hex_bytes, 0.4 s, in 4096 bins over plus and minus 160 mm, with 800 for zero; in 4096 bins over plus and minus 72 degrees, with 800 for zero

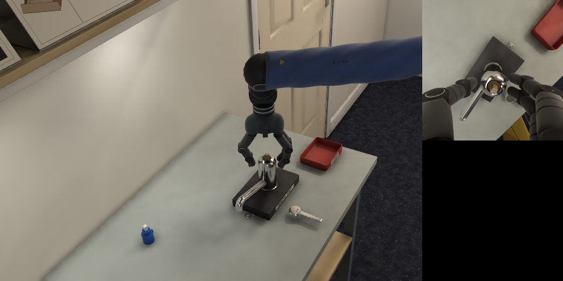R 73 902 1082, 0 100 0, 100 0 -4, 65, tips 0 -44 177, 15 43 178, -15 43 178. Camera 1896, -6 60 80, 99 10 0

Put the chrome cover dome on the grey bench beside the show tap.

8188047FE8008008009FA80083D8008007C27FF8007C27FF
